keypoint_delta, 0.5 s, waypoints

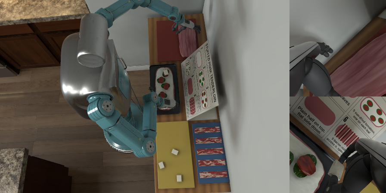R 21 1440 519, 0 100 0, 100 0 1, 19, tips 17 23 107, 17 69 108, 7 45 63. L 173 1436 1069, 0 100 0, -100 0 -1, 96, tips 15 32 111, 21 -125 112, 4 -125 113. Base. Camera 2367, -9 92 38, 100 9 0

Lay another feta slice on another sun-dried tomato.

R465502666514500501484500501t501504498i501493498m500500500 L500500500t499501499m500500500 B500500500
